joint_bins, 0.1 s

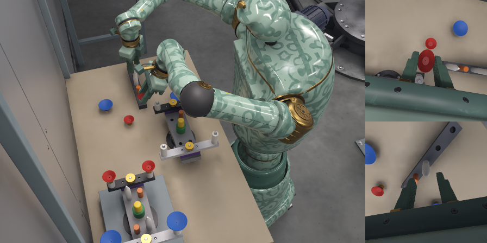R joints 103 46 -90 99 -124 114 47, 505 -234 129, 0 0 -100, -52 -85 0, 38. L joints 127 2 -109 101 -121 88 -101, 487 -38 172, 50 4 -87, 8 -100 0, 28. Torso joints 304. Base. Camera 503 857 1223, -10 -59 -80, -99 16 1

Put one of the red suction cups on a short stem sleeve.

128 128 128 128 128 128 128 89 129 127 129 135 127 130 135 56 128 128 128 128
